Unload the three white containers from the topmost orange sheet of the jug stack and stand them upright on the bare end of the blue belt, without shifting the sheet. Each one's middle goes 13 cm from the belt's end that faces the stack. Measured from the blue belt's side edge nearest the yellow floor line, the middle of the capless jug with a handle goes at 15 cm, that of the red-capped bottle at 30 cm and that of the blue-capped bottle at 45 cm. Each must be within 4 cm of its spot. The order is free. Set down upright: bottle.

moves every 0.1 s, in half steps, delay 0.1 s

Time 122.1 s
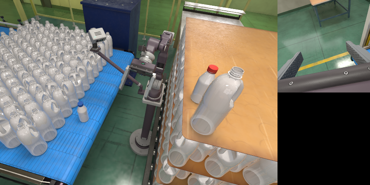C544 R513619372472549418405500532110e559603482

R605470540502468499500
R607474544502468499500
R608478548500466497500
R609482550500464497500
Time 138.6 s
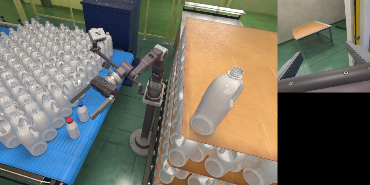C544 R460616342441520421420500560110e542606438

R579408480487484509500
R582410483486482508500
R581414486487482507500
R583414492487482507500
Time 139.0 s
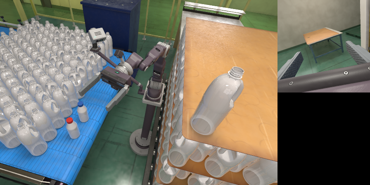C544 R477596337451509413413500549110e547604444

R584418494487482507500
R588418496485480506500
R591424496486480505500
R596426500486480505500
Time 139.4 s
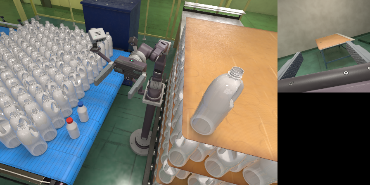C544 R492582336460500408408500540110e548603448

R600428500486480505500
R602434501488480504500
R604438502488480504500
R608440506488478504500
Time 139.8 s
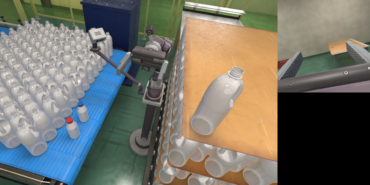C544 R514566336475490404403500526110e551602452

R609446508490476503500
R610450510490476503500
R610456510491476501500
R611460511493474500500
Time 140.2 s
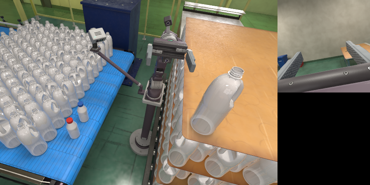C544 R533557337488484402401500512110e553602454

R617466512493474500500
R619474516493472500500
R620482517494472499500
R613486517497474500500
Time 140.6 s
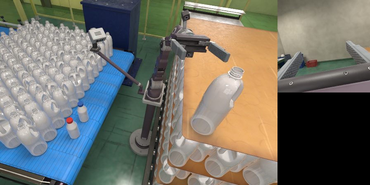C544 R556551340505480402400500495110e554602455

R604490514498476501500
R584494511498480501500
R569498510500484500500
R547500508500488500500
